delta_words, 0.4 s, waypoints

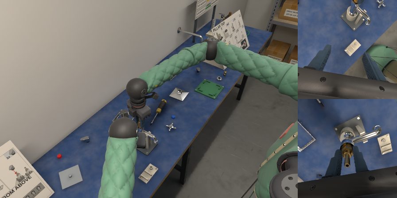R -68 801 697, 0 100 0, 66 0 -75, 25. L -85 712 507, 3 91 42, 100 0 -7, 70. Base. Camera 965, -2 68 73, 100 3 0

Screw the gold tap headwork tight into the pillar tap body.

R right 1 cw 38 close 2 L right 0
